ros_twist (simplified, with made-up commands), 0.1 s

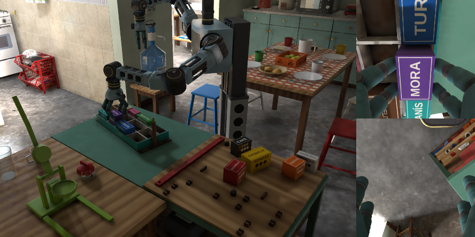R 385 -262 304, 0 0 -100, 0 100 0, 112, tips 19 -66 131, 19 66 131, -19 66 131, -19 -66 131. L 563 213 93, 6 -1 -100, 88 47 5, 38, tips 18 26 130, 19 -28 131, -19 -28 131, -19 27 131. Base. Camera 505 1681 779, -15 -88 -45, -98 18 -2

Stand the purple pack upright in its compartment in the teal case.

right_twist: {linear: {x: 0.004, y: -0.002, z: -0.002}, angular: {x: 0.00, y: 0.00, z: 0.00}}
right_gripper: {position: 0.112}
right_thumb: {thumb_x: 0.000, thumb_y: 0.000, thumb_z: 0.000}
right_index: {index_x: 0.000, index_y: 0.000, index_z: 0.000}
right_middle: {middle_x: 0.000, middle_y: 0.000, middle_z: 0.000}
right_ring: {ring_x: 0.000, ring_y: 0.000, ring_z: 0.000}
left_twist: {linear: {x: 0.007, y: 0.000, z: -0.052}, angular: {x: 0.03, y: 0.05, z: -0.01}}
left_gripper: {position: 0.024}
left_thumb: {thumb_x: 0.000, thumb_y: 0.000, thumb_z: 0.000}
left_index: {index_x: 0.000, index_y: 0.000, index_z: 0.000}
left_middle: {middle_x: 0.000, middle_y: 0.000, middle_z: 0.000}
left_ring: {ring_x: 0.000, ring_y: 0.000, ring_z: 0.000}
cmd_vel: {linear: {x: 0.000, y: 0.000}, angular: {z: 0.00}}
